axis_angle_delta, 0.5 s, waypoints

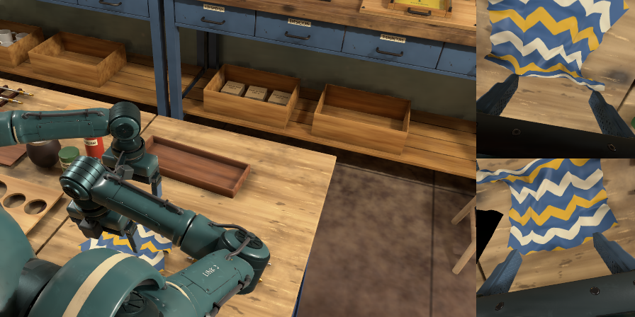R 381 14 69, 21 0 -98, 0 -100 0, 101. L 509 33 68, 0 1 -100, -1 100 1, 100. Base. Camera -148 -415 816, 74 23 -63, 33 -94 4

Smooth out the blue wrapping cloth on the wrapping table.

right position: 0.2 -0.2 0.4; rotation: -0.65 0.58 0.49 0.5
left position: -0.3 0.1 0.5; rotation: -0.25 -0.82 0.51 0.4
base: 0.0 0.0 0.0
